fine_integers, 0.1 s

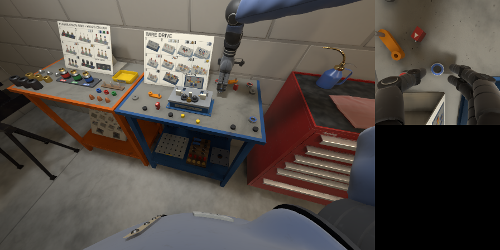R 828 -272 51, 0 0 -100, -93 37 0, 52, tips 0 -38 177, 15 36 178, -15 36 178. Base. Camera 133 -11 536, 63 -4 -77, -7 -100 0
82791,-27180,5064,-17642,25962,7,5153,0,-3775,17655,1517,3645,17811,-1517,3612,17831,0,0,0

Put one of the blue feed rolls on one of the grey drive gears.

82799,-27168,4507,-17640,25966,16,5121,0,-3783,17651,1517,3656,17805,-1517,3571,17822,2,2,-1
